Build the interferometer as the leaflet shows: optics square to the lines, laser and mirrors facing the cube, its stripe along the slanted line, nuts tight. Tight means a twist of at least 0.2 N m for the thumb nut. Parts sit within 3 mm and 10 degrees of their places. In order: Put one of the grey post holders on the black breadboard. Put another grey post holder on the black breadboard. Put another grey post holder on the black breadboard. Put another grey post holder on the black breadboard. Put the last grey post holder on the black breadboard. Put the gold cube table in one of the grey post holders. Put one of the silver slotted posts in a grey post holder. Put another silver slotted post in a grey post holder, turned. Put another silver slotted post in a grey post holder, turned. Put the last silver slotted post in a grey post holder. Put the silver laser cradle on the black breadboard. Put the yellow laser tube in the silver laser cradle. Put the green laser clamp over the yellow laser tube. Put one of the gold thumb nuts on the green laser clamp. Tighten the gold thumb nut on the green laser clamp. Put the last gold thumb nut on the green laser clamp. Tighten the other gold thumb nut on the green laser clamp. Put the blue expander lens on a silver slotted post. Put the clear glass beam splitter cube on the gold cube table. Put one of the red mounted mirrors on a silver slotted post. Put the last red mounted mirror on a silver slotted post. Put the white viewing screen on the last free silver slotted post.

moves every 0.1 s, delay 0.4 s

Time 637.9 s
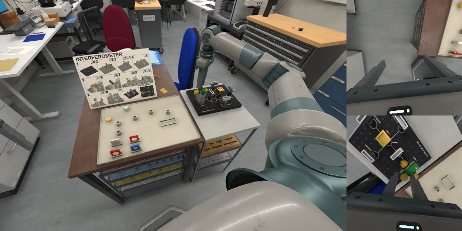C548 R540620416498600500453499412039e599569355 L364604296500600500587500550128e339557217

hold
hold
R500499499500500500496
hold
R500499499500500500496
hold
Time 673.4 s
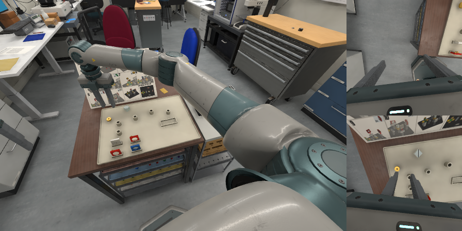C548 R415623373501600500600499503040e498561356 L364604296500600500587500550128e340557217

R501522499
R501512499
hold
R501500500
hold
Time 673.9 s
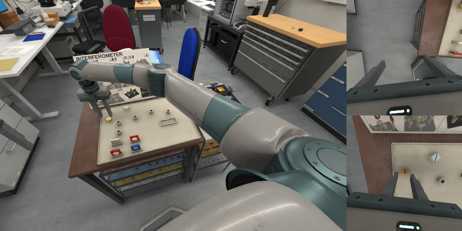C548 R408639372501600499599499515040e491569351 L364604296500600500587500550128e340557218

hold
hold
hold
R503499500
hold
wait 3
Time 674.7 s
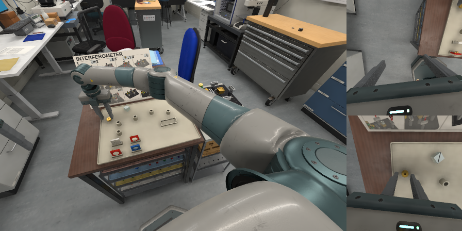C548 R408643372500600500599500515040e491570350 L364604296500600500587500550128e340557218

R502500500
R502502501
R502506502
R502508502
R502510501
R502509500
R501507500
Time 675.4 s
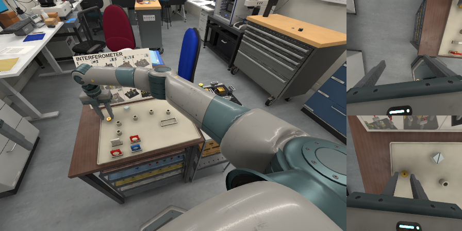C548 R409643372500600500599500515040e492571350 L364604296500600500587500550128e340557218

R501505500
hold
hold
hold
R501499499501500500460
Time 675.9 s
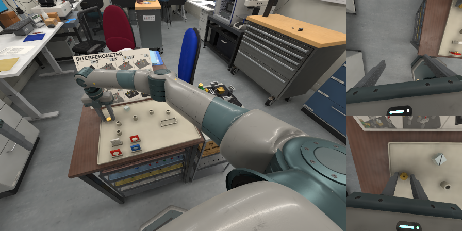C548 R409648373501600500599500515040e491573350 L364604296500600500587500550128e340557218

hold
hold
hold
hold
hold
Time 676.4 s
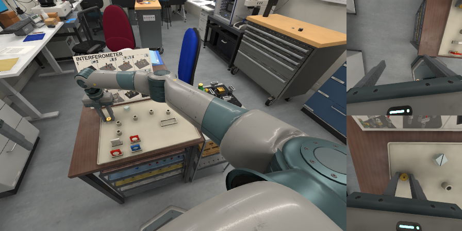C548 R409648373500600500599500515025e491573350 L364604296500600500587500550128e340557218

R502491500
R502481500
R502468500
R504460499
R512457501499499500500
R522460504499498500500
R537469508499497500500
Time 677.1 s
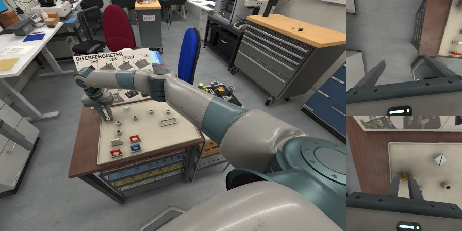C548 R409645373501600501599499515025e492570350 L364604296500600500587500550128e340557217

R548478511500496500500
R556483512499496500500
R558485512499495500500
R558486513499495499500e552501517
R558487513499495499500e550499515
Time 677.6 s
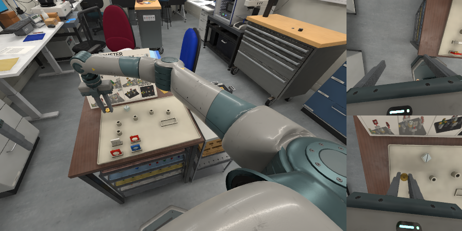C548 R417629375500600501599500517025e504563358 L364604296500600500587500550128e340557218

R558487513499495499500e552500512
R559487513500495500500e552496511
R558486513500495500500e552496508
R558487513500496500500
R557487514499496499500
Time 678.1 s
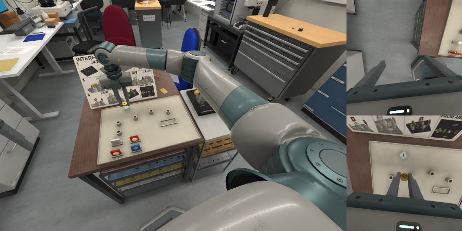C548 R438624379500600500597500524025e523563365 L364604296500600500587500550128e340557217

R557487514499495499500
R557486514499495499500
R558486513500495500500
R558486513500495500500
R558486513500495500500
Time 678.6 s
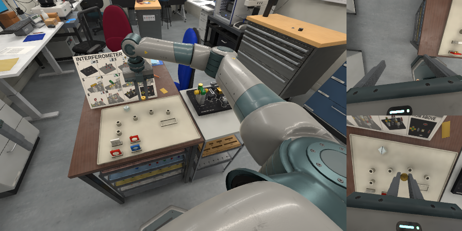C548 R463619385500600501595500530025e546561369 L364604296500600500587500550128e339557217

R558486513500495499500
R558486514500496499500
R558488514500496499500
R558490513500496500500
R559493512500495500500
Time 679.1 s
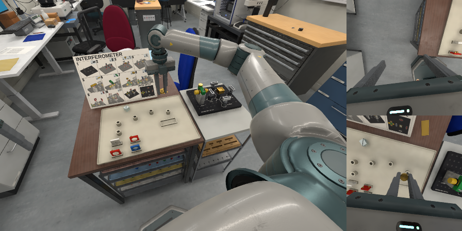C548 R489612392500600500592500538025e573557366 L364604296500600500587500550128e339557217

R559496511500495500500
R559498511500496499500
R558498511500496499500
R557498511500496499500
R553500511500496500500
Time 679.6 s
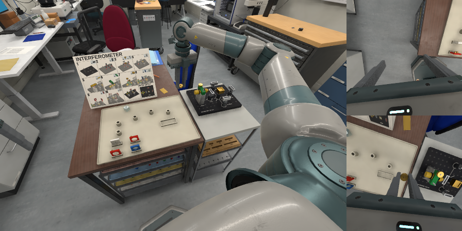C548 R512609397500600500590500544025e588556362 L364604296500600500587500550128e339557217

R541506508
R527512505
R513516502
R506517500e503502498
R502512499
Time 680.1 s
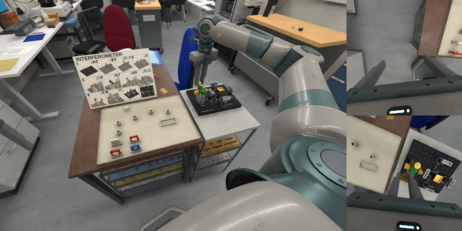C548 R536608403500600500587500549025e605556353 L364604296500600500587500550128e339557217

hold
hold
hold
hold
hold
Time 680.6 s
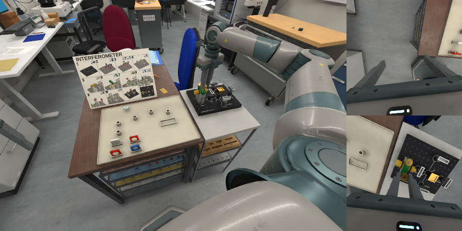C548 R543615404500600500586500550025e609557350 L364604296500600500587500550128e339557217

R499498499
R498498498
hold
hold
R499499499
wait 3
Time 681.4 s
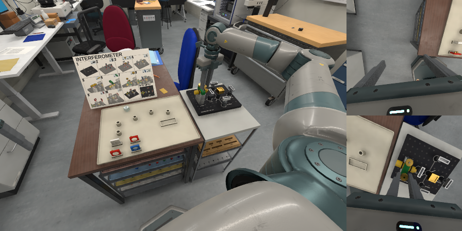C548 R543615404500600500587500550025e609557350 L364604296500600500587500550128e339557217

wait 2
R501500498500499500500
R501501498
hold
R500501498
R500501499
R500502499
R500502499
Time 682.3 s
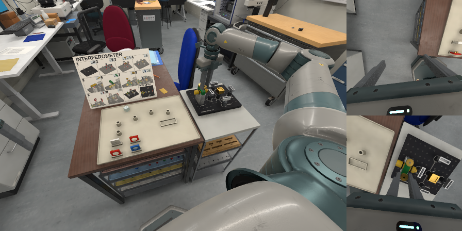C548 R543616404500600500586500551025e609557350 L364604296500600500587500550128e339557217

hold
R500501499
R501501499
R500502499
R500502499
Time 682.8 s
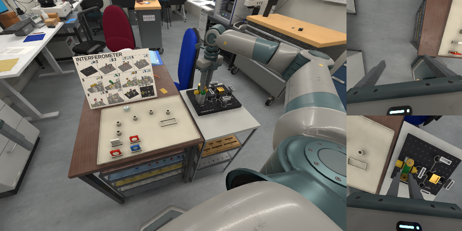C548 R543617404500600500586500551025e609557350 L364604296500600500587500550128e339557217

R500502499
R500502499
R500502499
R500502499
hold
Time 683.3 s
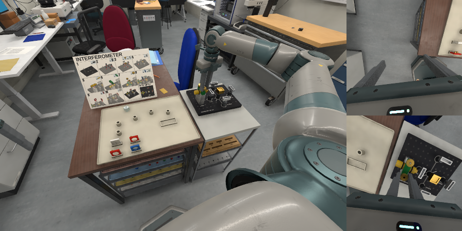C548 R543618404500600500586500551025e609558350 L364604296500600500587500550128e339557217

R501501499
R501501499
R501501499
R500499499500500500500
hold
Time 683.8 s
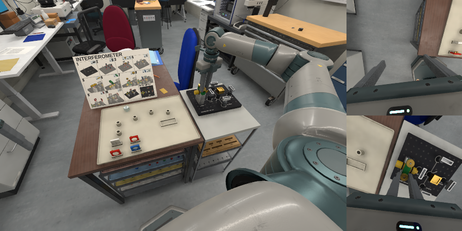C548 R543619404500600500586500551025e609558350 L364604296500600500587500550128e339557217

hold
hold
hold
hold
R501499499500500500506
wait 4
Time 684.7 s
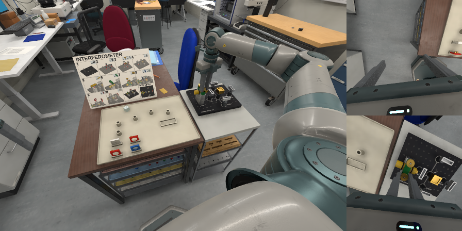C548 R543619404500600500586500551025e609558350 L364604296500600500587500550128e339557217

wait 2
R500499499501502499500
R500499499500508499500
R500499499500514500500
R500499499500518500500
R501499499500519500500
R501499499500519500500
R501499499500519500500
R500499499500519500500
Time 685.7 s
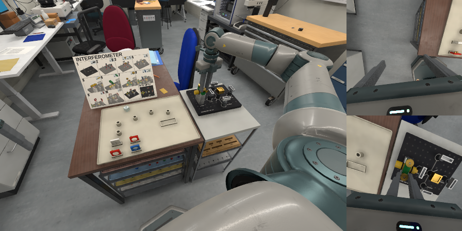C548 R543619404500600500590500544025e609558350 L364604296500600500587500550128e339557218

R500499499500520500500
R500499499500520500500
R500499499500520500500
R500499499500519500500
R500499499500519500500
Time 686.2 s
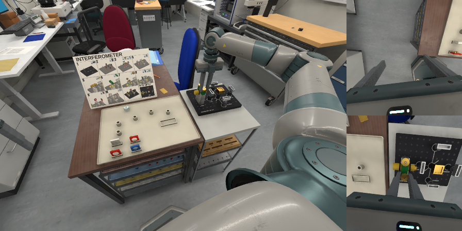C548 R543619404500600500598500517025e609559350 L364604296500600500587500550128e339557217

R500499499500519500500
R501499499501519500500
R501499499501519500500
R501499499500519500500
R501499499500520500500
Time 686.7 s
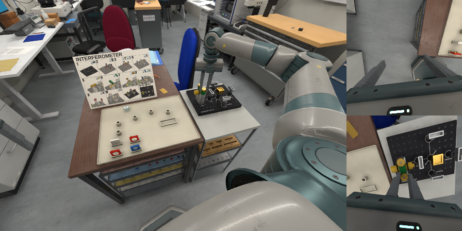C548 R543619404500600500599500488025e609559350 L364604296500600500587500550128e339557217

R500499499500518500500
R500499499500512500500
hold
hold
hold
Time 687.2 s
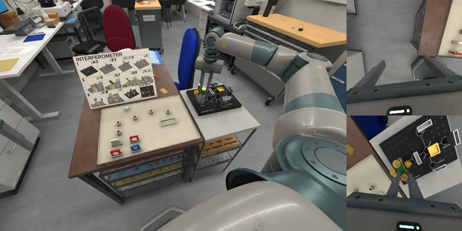C548 R543619404500600500590500457025e609559350 L364604296500600500587500550128e339557218

R500499499500505500500
R501499499500519500500
R501499499500534500500
R501499499500545500500
R500499499500548500500
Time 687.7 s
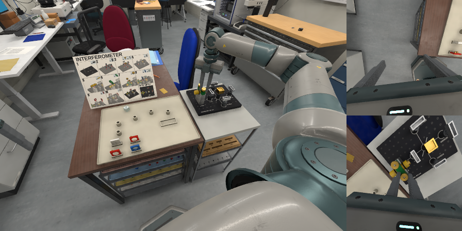C548 R543619404500600500587500451025e609559350 L364604296500600500587500550128e339557217

R500499499500549500500
R500499499500549500500
R500499499500549500500
R500499499500549500500
R500499499500549500500
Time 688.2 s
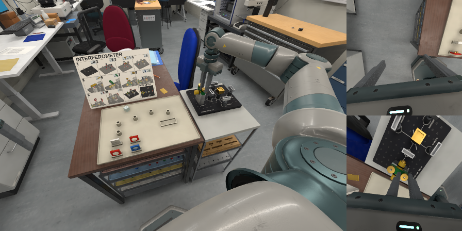C548 R543619404500600500555500417025e609560350 L364604296500600500587500550128e339557217

R500499499500550500500
R500499499500550500500
R500499499500549500500
R500499499500549500500
R500499499500549500500
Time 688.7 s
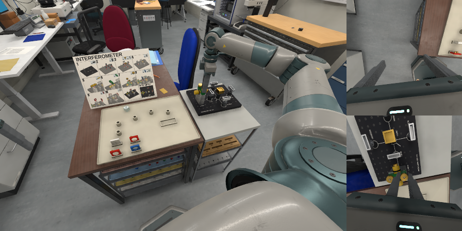C548 R543619404500600500485500401025e609561350 L364604296500600500587500550128e339557218

R500499499500549500500
R500499499500549500500
R500499499500549500500
R500499499501550500500
R500499499501550500500
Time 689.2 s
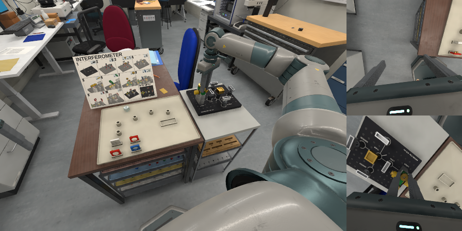C548 R543619404500600500423500437025e609561350 L364604296500600500587500550128e339557218

R500499499500549500500
R500499499500549500500
R500499499500549500500
R500499499500549500500
R500499499500549500500
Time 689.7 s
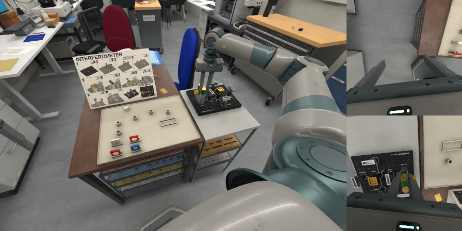C548 R543619404500600501400500505025e609562350 L364604296500600500587500550128e339557217

R500499499500549500500
R500499499500549500500
R500499499500549500500
R500499499500549500500
R500499499500538500500
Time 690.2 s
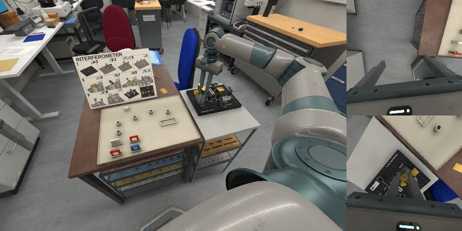C548 R543619404500600500429500570025e609563350 L364604296500600500587500550128e339557217

R500499499500522500500
hold
hold
hold
R500499499500500500514
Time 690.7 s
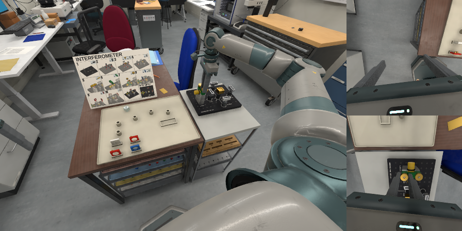C548 R543619404500600500492500600025e608564350 L364604296500600500587500550128e339557217

hold
hold
hold
R500499499500494500500
R500499499500475500500
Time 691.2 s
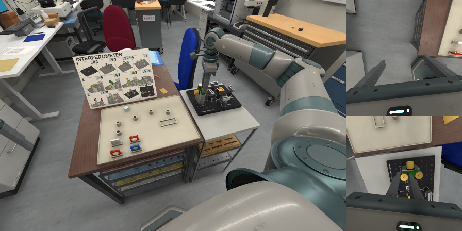C548 R543620404500600500499500600039e608564350 L364604296500600500587500550128e339557217

R501499499500456500500
R501498499500443500500
R501498499500439500500
R500499499500437500500
R500499499500437500500
R500499499500437500500
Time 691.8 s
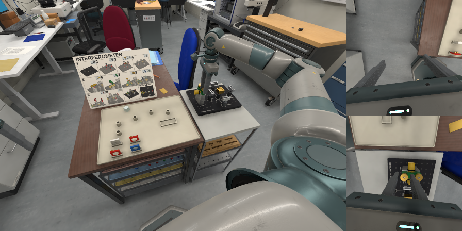C548 R543620404500600500467500594039e608564350 L364604296500600500587500550128e339557217

R500499499501438500500
R500499499500437500500
R500499499500437500500
R500499499500437500500
R500499499500438500500
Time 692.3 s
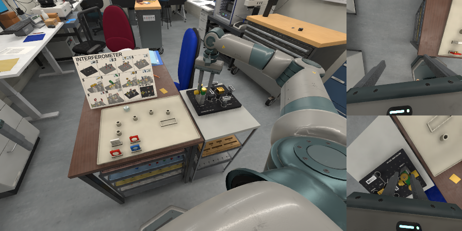C548 R543619404500600500408500539039e608564351 L364604296500600500587500550128e339557217

R501499499500438500500
R501499499500437500500
R501499499500437500500
R500499499500437500500
R500498498500447500500
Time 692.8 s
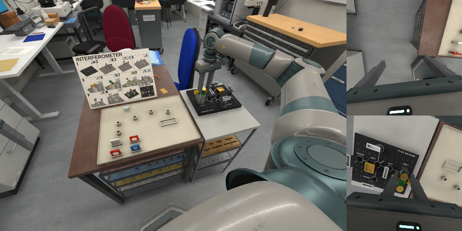C548 R543620404500600500414500449039e608564350 L364604296500600500587500550128e339557217

R500498498500466500500
hold
R500499499
hold
hold
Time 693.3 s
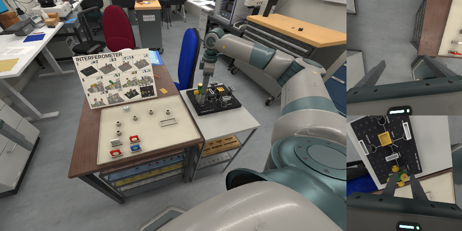C548 R543620404500600500488500401039e608564350 L364604296500600500587500550128e339557217

R500499499500500500496
hold
R500499499500500500496
hold
R500499499500500500496
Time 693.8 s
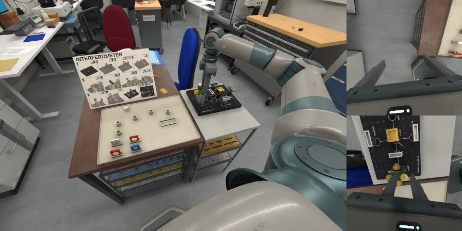C548 R543619404500600500501500400039e609564350 L364604296500600500587500550128e339557217

hold
R500499499500500500496
hold
R500499499500500500496
hold
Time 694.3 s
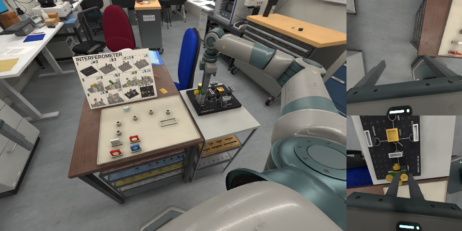C548 R543620404500600500501500400027e608564350 L364604296500600500587500550128e339557217

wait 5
R500499499500508500500
R500499499500524500500
R500499499500538500500
R500499499500547500500
R500499499500549500500
R500499499500550500500
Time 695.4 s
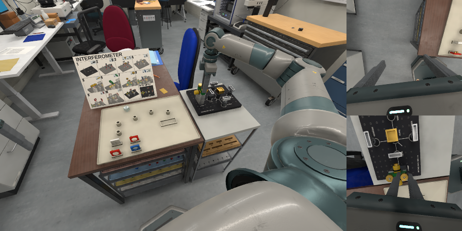C548 R543620404500600500497500400025e608564350 L364604296500600500587500550128e339557217

R500499499501550500500
R500499499501550500500
R500499499501550500500
R500499499500550500500
R500499499500550500500
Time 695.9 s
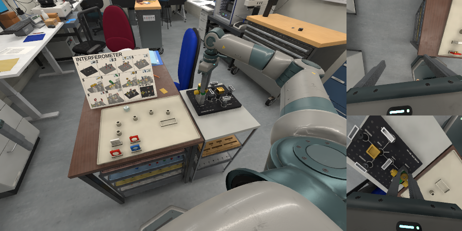C548 R543620404500600500434500425025e608565350 L364604296500600500587500550128e339557217

R500499499500550500500
R500499499500550500500
R500499499500550500500
R500499499500550500500
R500499499501550500500
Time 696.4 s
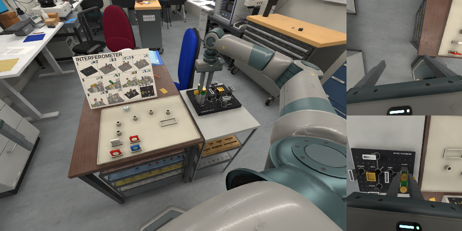C548 R543620404500600500400500490025e608566350 L364604296500600500587500550128e339557217

R500499499501550500500
R500499499500550500500
R500499499500550500500
R500499499500550500500
R500499499500550500500
